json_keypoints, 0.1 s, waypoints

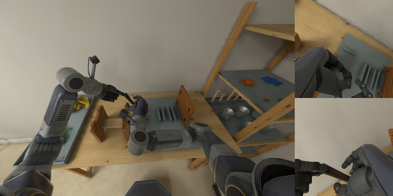R 486 50 1120, 76 54 -36, 64 -73 24, 21, tips 15 21 125, 15 72 125, 7 43 73, -10 39 65, -21 39 59. L 506 85 1148, 5 -85 -53, -69 -41 60, 1, tips 15 -36 124, 17 -58 126, 6 -46 63, -10 -42 56, -22 -42 51. Base. Camera 116 -5 1495, 72 -6 -69, -8 -100 0
{"right": {"points": [394.8, -15.0, 1162.2, 473.0, 65.2, 1114.5, 499.3, 34.9, 1124.6], "thumb": [15.2, 21.1, 124.6], "index": [15.2, 72.0, 125.5], "middle": [6.5, 42.9, 73.3], "ring": [-9.7, 39.2, 64.6], "little": [-21.4, 38.6, 58.5]}, "left": {"points": [500.2, 187.2, 1210.6, 498.6, 81.1, 1153.7, 512.9, 89.5, 1141.4], "thumb": [15.1, -36.1, 124.3], "index": [16.5, -57.7, 125.6], "middle": [6.1, -45.6, 63.0], "ring": [-9.7, -42.4, 56.0], "little": [-21.9, -42.3, 50.7]}, "base": [0.0, 0.0, 0.000]}

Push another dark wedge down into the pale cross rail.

{"right": {"points": [387.6, -19.7, 1166.7, 465.8, 60.6, 1119.0, 492.3, 30.0, 1129.2], "thumb": [15.3, 21.1, 124.7], "index": [14.8, 71.2, 125.4], "middle": [6.5, 43.9, 74.3], "ring": [-9.7, 40.2, 65.6], "little": [-21.3, 38.8, 59.9]}, "left": {"points": [499.8, 186.8, 1210.2, 498.4, 80.7, 1153.2, 512.4, 89.0, 1141.1], "thumb": [16.9, -50.7, 119.6], "index": [18.8, -44.2, 120.4], "middle": [6.0, -44.7, 63.6], "ring": [-9.8, -42.6, 55.9], "little": [-21.6, -42.3, 50.6]}, "base": [0.6, 0.1, 0.000]}
